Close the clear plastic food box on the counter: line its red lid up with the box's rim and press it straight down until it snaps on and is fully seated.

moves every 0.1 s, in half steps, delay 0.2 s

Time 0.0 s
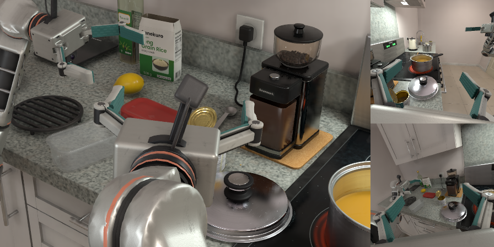C529 R501584412511507599599506489144e516637289 L472611508583507445444517419144e391682518

hold
L495504503503500505500
L489508510506500510500
L479516519512498519500
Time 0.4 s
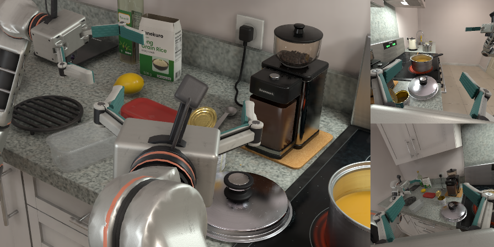C529 R501584412511507599599506489144e516637289 L472611508583507445444517419144e391682518

L470522528514498528500
L463526534518498535500
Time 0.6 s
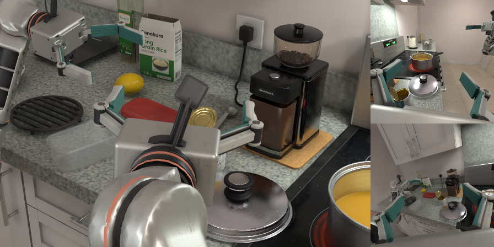C529 R501584412511507599599506489144e516637289 L471612509583512445444516419144e389680520

L458528537521498540500
L455530540522496543500
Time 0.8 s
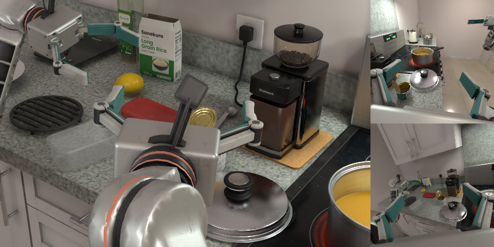C529 R501584412511507599599506489144e516637289 L468614511581522446443515419144e385675522

L455532540522496543500
L455534540522496543500
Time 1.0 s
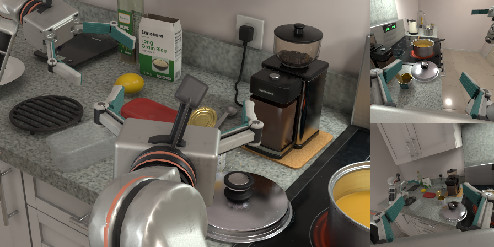C529 R501584412511507599599506489144e516637289 L464617515579534449442513420144e380668525

L455538540522498543500
L453544540524498543500
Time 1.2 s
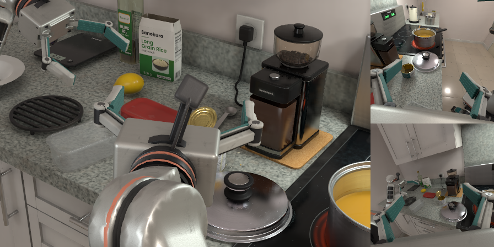C529 R501584412511507599599506489144e516637289 L460619518574546452441511420144e376662527

L453556540524498545500
L453564540524496545500
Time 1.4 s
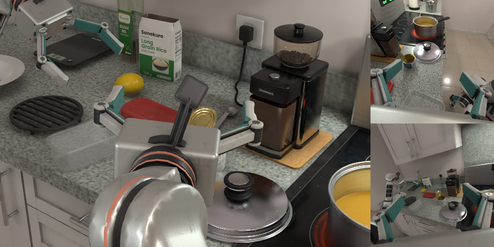C529 R501584412511507599599506489144e516637289 L457623521569558456441509420144e373657528

L453570540522496545500
L453572540522496543500
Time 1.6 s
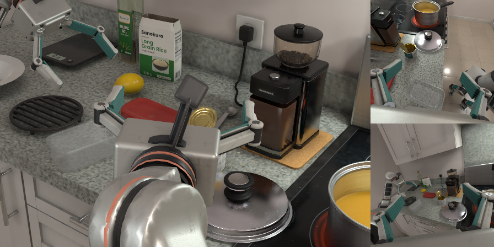C529 R501584412511507599599506489144e516637289 L453628524561568460440507420144e369652529

L455572540523498541500
L458566537521498538500
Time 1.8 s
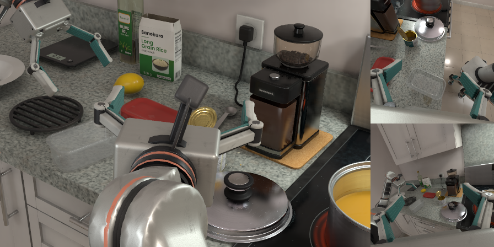C529 R501584412511507599599506489144e516637289 L449634528553577465441504420144e365648528

L461558534518498535500
L468548527516498529500
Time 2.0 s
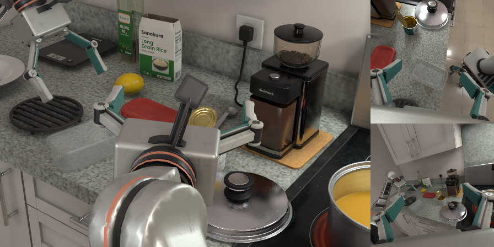C529 R501584412511507599599506489144e516637289 L445639531544585470441503420144e362644527

L474538522513498524500
L482526514508498516500
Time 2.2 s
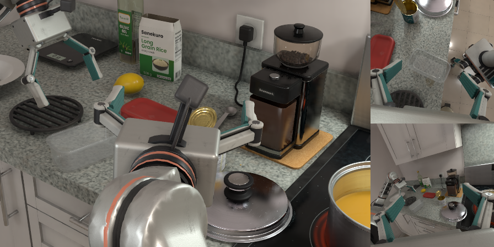C529 R501584412511507599599506489144e516637289 L442644533536589474441501419144e360641527

L490514508
hold
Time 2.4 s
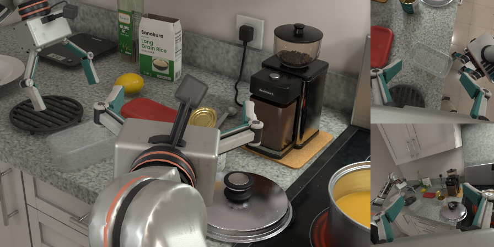C529 R501584412511507599599506489144e516637289 L441646535532592477441500419144e358639527

L500502502502500500500
hold
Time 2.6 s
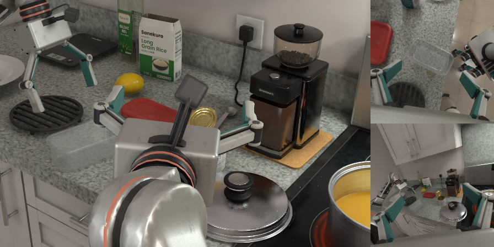C529 R501584412511507599599506489144e516637289 L440647535530593478441499419144e358638527

hold
L517504515500500500497
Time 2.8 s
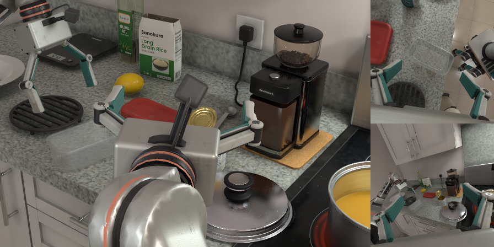C529 R501584412511507599599506489144e516637289 L440647535530593478441500419144e358638527

L536508530500500500492
L562514550501500502500
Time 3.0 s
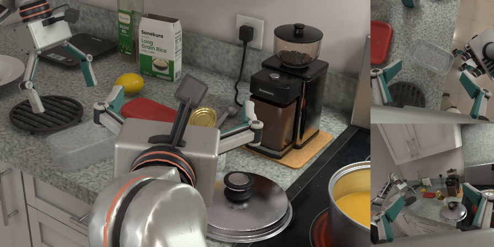C529 R501584412511507599599506489144e516637289 L441647536530593478441500419144e358638527

L579520565501500502494
Re500500500 L592524577e581482539
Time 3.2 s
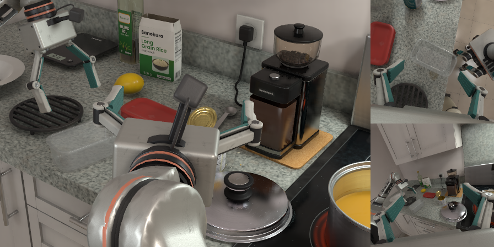C529 R501584412511507599599506489144e516637289 L445648539530593478441500419136e362637529

L599526584502498500495e590484537
L604528588504498501500
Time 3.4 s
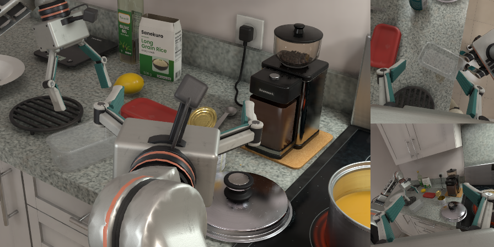C529 R501584412511507599599506489144e516637289 L452650545529593478441499419130e368635532

L604530588
L600536585504498501500
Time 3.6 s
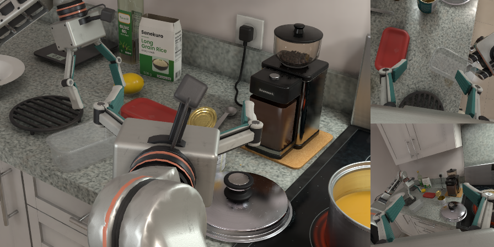C529 R501584412511507599599506489144e516637289 L460652552529593478441499419125e375633535

L595542581
L586546575
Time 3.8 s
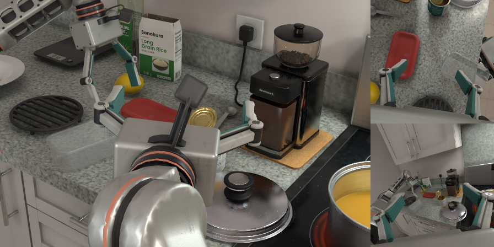C529 R501584412511507599599506489144e516637289 L468655559528594478441499419125e383630537

L576544566504498499500
L563536555
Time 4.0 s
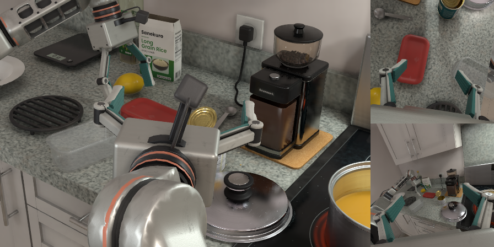C529 R501584412511507599599506489144e516637289 L476658565527594478442498419125e390626539

L549528543
L530518528
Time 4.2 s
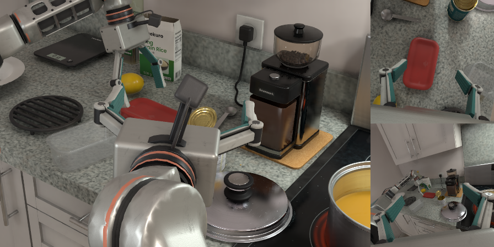C529 R501584412511507599599506489144e516637289 L481662570527594479442499419125e395623540

L515510514
hold
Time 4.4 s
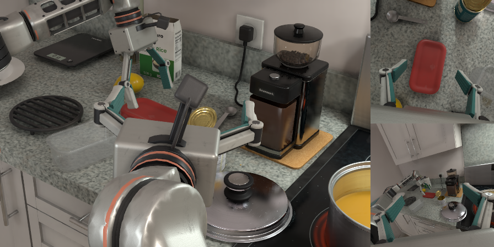C529 R501584412511507599599506489144e516637290 L484664573527594480442499419125e399621540

hold
hold
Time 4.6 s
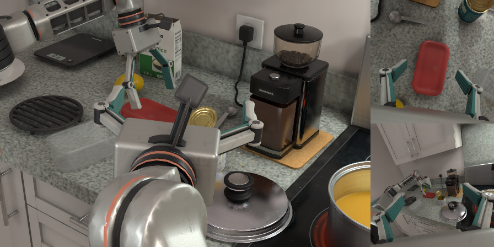C529 R501584412511507599599506489144e516637289 L485664573528594480442500418125e399621540

L500520500
L500540500
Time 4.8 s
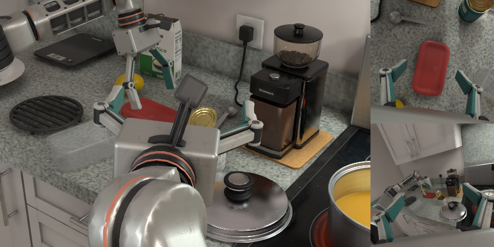C529 R501584412511507599599506489144e516637289 L485664573528594480442500418125e399621540

L498556500
L498558500500502500500
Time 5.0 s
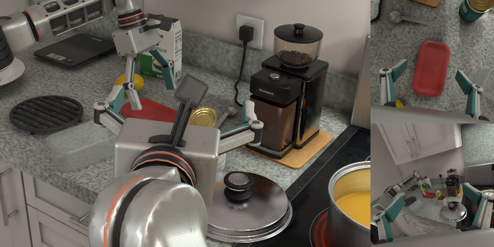C529 R501584411511507599599506489144e516637289 L485666573528594480442500418125e399622540

L498548500
L498536500
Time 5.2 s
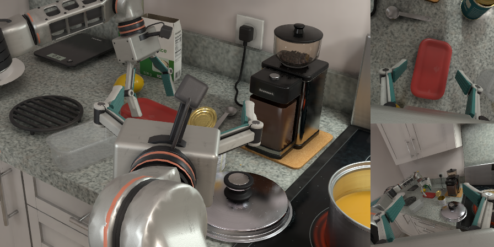C529 R501584412511507599599506489144e516637289 L485671573528594480442500419125e398623540

L500522500
hold
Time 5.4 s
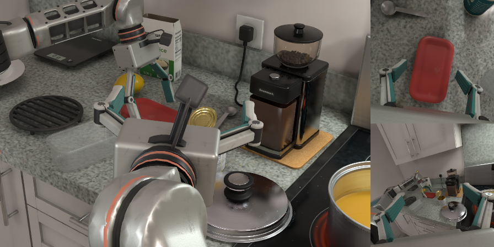C529 R501584412511507599599506489144e516637289 L485675573528594480441500419125e397623540

hold
L500500500500500500460
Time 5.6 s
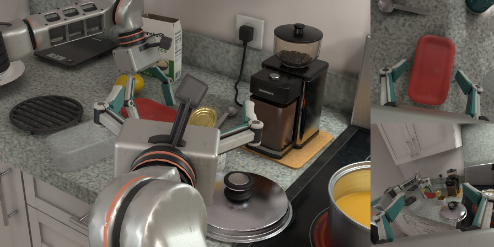C529 R501584412511507599599506489144e516637290 L485676573528594480441500419125e397623540

L500500500500500500460
L500500500500500500460
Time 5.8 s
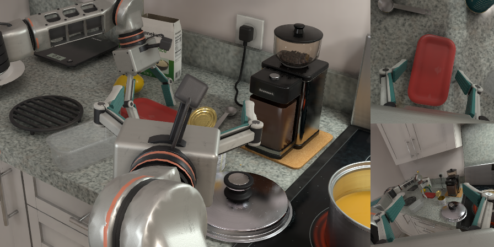C529 R501584412511507599599506489144e516637290 L485676573528594480441500419125e397623540

L500500500500500500460
L500500500500500500460
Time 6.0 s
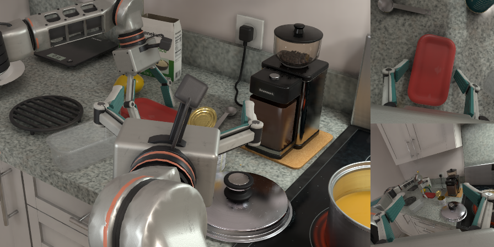C529 R501584412511507599599506489144e516637290 L485676573528594480441500419097e397623540

L500500500500500500490
L500500500500500500490
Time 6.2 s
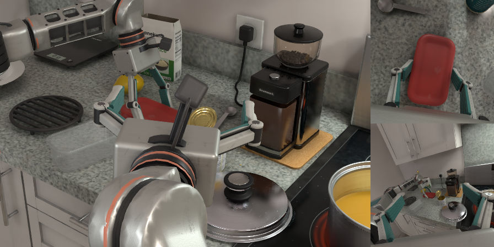C529 R501584412511507599599506489144e516637289 L485676573528594480441500419097e397623540

L500500500500500500490
hold
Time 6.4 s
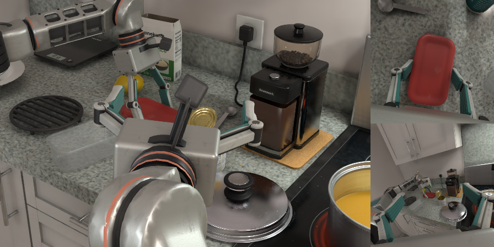C529 R501584412511507599599506489144e516637289 L485676573528594480441500419097e397623540

hold
hold
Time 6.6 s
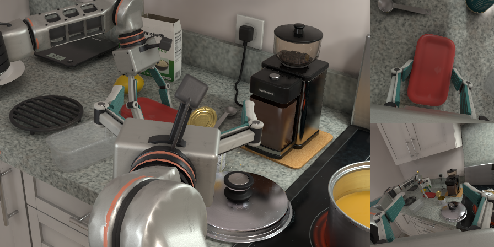C529 R501584412511507599599506489144e516637289 L485676573527594480441500419097e397623540

hold
L500472500
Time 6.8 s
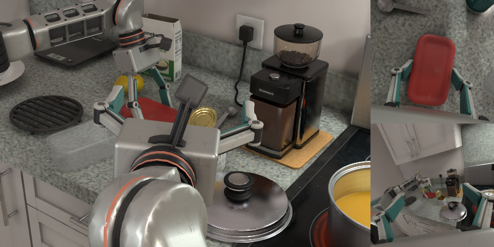C529 R501584412511507599599506489144e516637289 L485676573527594480441500419097e397623540

L497442497500498500500
L486410490500490500500
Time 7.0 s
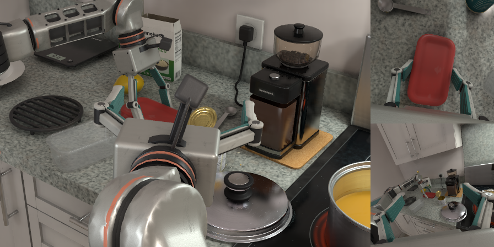C529 R501584412511507599599506489144e516637289 L485676573527594480441500419097e397623540

L469400482498482500500
L449406473498470500500
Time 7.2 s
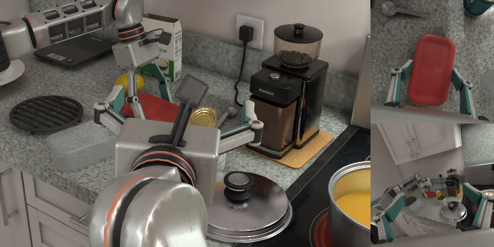C529 R501584412511507599599506489144e516637290 L484669573528594481443500418097e397623540

L434420465496460499500
L430442460496454499500
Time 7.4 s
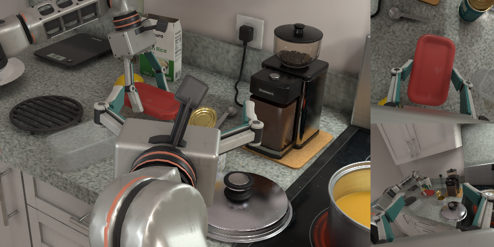C529 R501584412511507599599506489144e516637290 L481661571530594483449500414097e393624539

L432460460494452499500
L435480463494452499500
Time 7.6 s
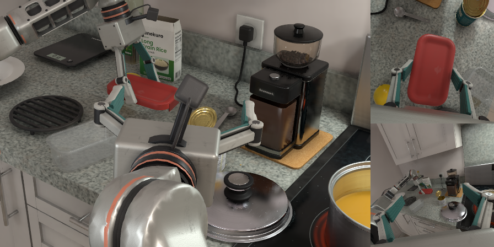C529 R501584412511507599599506489144e516637290 L475655568533593486460500408097e387628538

L438492466494452499500
L440500467496452499500
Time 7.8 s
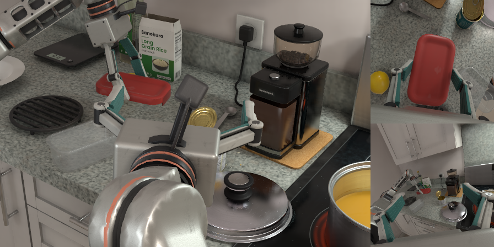C529 R501584412511507599599506489144e516637290 L470653565535593489473499404097e382633537

L440502467496452499500
L440502467496452499500
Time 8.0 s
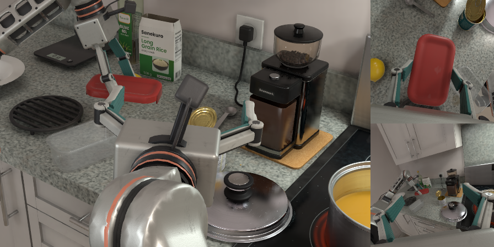C529 R501584412511507599599506489144e516637289 L465652562537593494486499401097e377637535

L440502467496452499500
L440502467494452499500e446536470
